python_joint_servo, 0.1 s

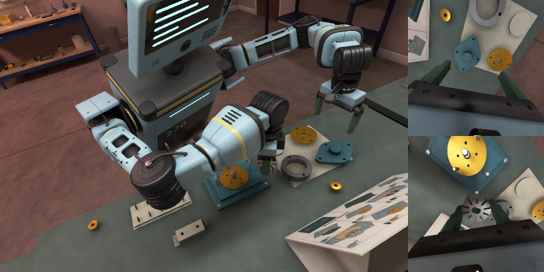R joints 125 4 -85 91 -84 95 -129, 448 55 131, 0 0 -100, -59 81 0, 60. L joints 140 56 -101 101 103 -94 125, 509 316 161, 0 0 -100, -98 17 0, 110. Torso joints 382. Base. Camera 722 -313 676, -63 39 -67, 64 75 -16
right.servo_j([2.178, 0.078, -1.488, 1.591, -1.463, 1.660, -2.245])
right.gripper.move(0.060)
left.servo_j([2.435, 0.976, -1.759, 1.767, 1.791, -1.643, 2.175])
left.gripper.move(0.110)
torso.move(0.382)
base.move(0.000, 0.000, 0.000)

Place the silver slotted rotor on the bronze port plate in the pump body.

right.servo_j([2.180, 0.079, -1.486, 1.594, -1.461, 1.661, -2.243])
right.gripper.move(0.050)
left.servo_j([2.435, 0.976, -1.759, 1.768, 1.790, -1.643, 2.176])
base.move(-0.024, 0.012, -0.081)
